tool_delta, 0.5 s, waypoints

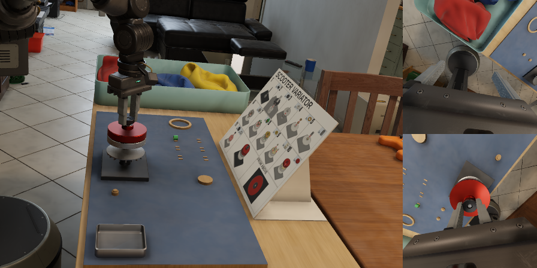R -125 468 1116, 1 100 0, -59 1 -81, 29. L -319 299 1624, 0 100 0, 52 0 -85, 110. Base. Camera 623, 5 40 92, 99 -13 0

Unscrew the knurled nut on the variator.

R500500500500499418494 L500500500
